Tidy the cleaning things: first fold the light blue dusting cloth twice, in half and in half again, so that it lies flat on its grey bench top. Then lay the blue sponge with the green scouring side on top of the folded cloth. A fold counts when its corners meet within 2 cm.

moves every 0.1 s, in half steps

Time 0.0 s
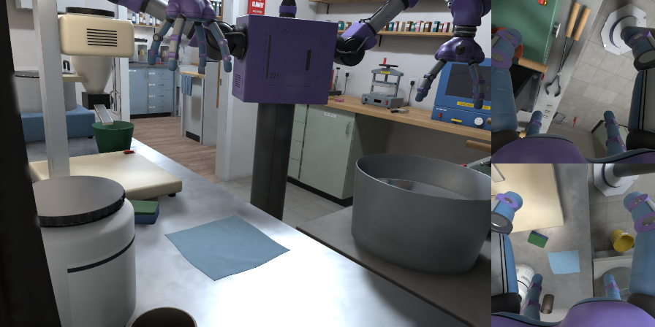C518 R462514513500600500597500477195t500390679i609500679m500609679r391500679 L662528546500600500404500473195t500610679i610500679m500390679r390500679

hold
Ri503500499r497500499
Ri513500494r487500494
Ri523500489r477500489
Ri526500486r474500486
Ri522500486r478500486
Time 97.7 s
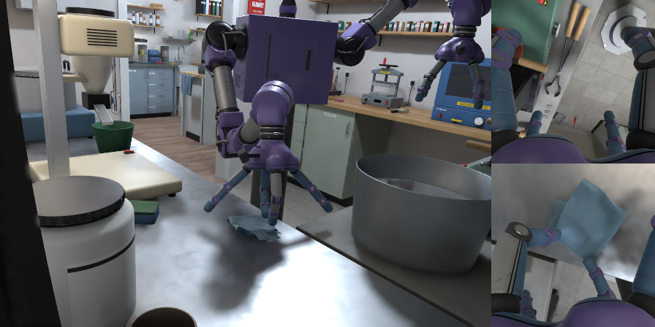C518 R521596454504597476488525596060t500460679i646500658m500540679r354500657 L662528546500600500404500473195t500610679i610500679m500390679r390500679

hold
hold
hold
R500488500t500492500m499510500
R500476500m499511500
R496466496t500494500m500508500
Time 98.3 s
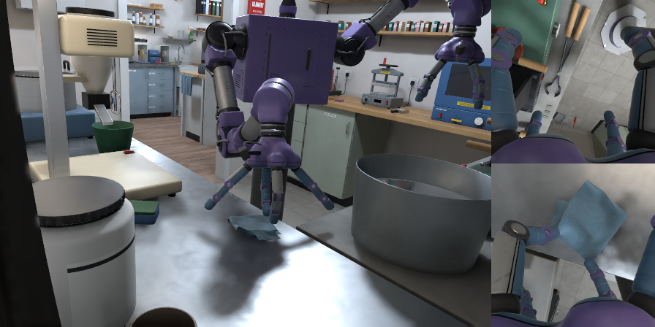C518 R521594454504597475489525596073t500454679i646500658m499547679r354500657 L662528546500600500404500473195t500610679i610500679m500390679r390500679

R489462491502498500500m501501500
R479466483502494500500
R471474478502494500500m500498499
R479486485502496500500
R494494494m500499500
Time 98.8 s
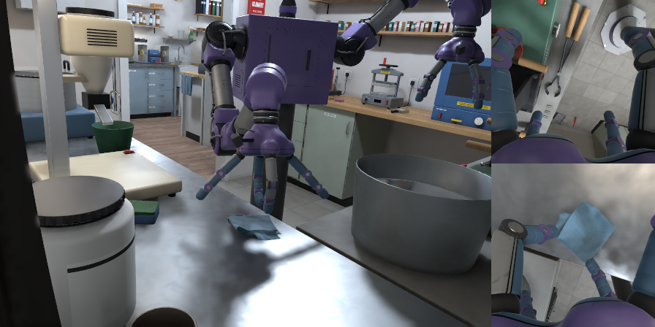C518 R516586450505597477485524596075t500453679i646500658m500548679r354500657 L662528546500600500404500473195t500610679i610500679m500390679r390500679

hold
hold
R457494490500504504500t500494500m500506500
R413488481500506508500t500491500m500508500
R391488480501506510500
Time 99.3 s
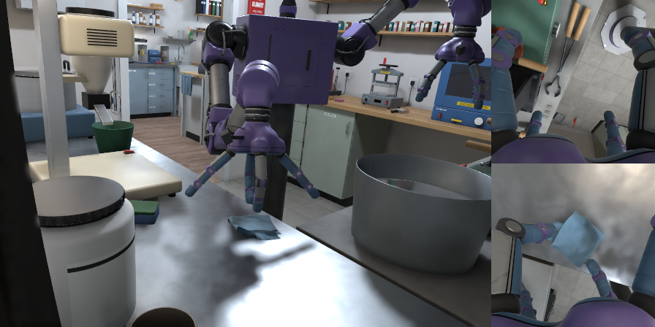C518 R507585448502597477486523596084t500448679i646500658m500552679r354500657 L662529546500600500404500473195t500610679i610500679m500390679r390500679

R393490484501508512500
R395492488503508512500
R397496492503506512500
R406502497503506510500
R416504503503506510500
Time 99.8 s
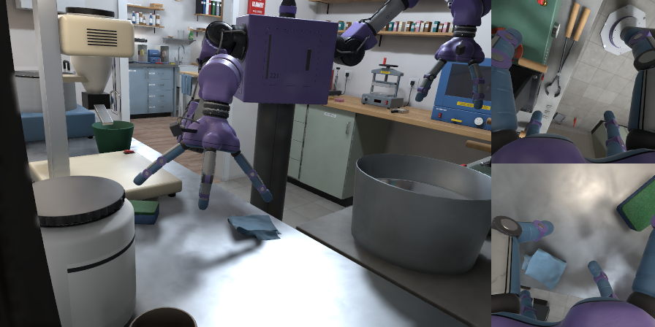C518 R480583445491597479490520597092t500444679i646500658m500555679r354500657 L662528546500600500404500473195t500610679i610500679m500390679r390500679

R420506508503506510500
R421506512503506510500
R421508516504506508500
R423510520504504508500
R425514524505504510500
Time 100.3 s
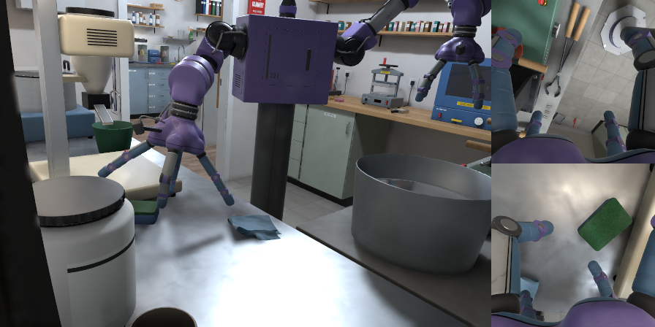C518 R458585449482597483493517598092t500444679i646500658m500556679r354500657 L662528546500600500404500473195t500610679i610500679m500390679r390500679

R431514524504506508500
R457508514504504504500
R484502505
hold
hold
